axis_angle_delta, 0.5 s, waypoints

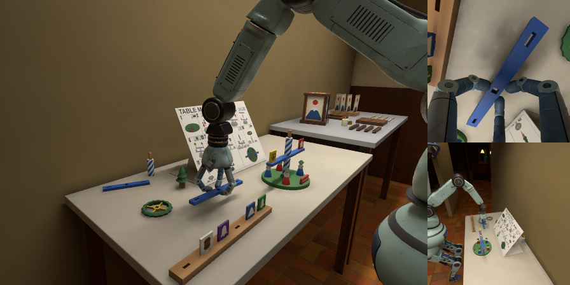R 460 72 43, 0 0 -100, 100 -3 0, 26, tips 0 -23 132, 16 11 131, -16 11 131. Base. Camera -11 609 393, 65 -72 -26, -74 -68 2

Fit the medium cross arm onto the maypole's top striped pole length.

position: -1.4 -8.0 9.1; rotation: -0.47 0.35 0.81 0.6; gripper: 1.1; thumb: 0.0 0.5 -0.2; index: -0.2 -0.3 -0.2; middle: 0.2 -0.3 -0.2
